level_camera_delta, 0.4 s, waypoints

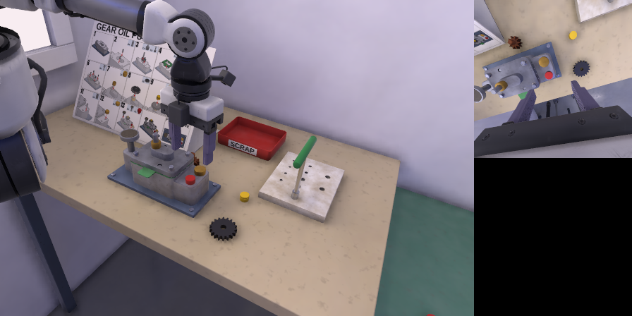R -63 364 528, 0 100 0, 84 0 -55, 70. Base. Camera 517, 4 58 81, 100 -7 0

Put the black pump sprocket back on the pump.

R569566439499510500500
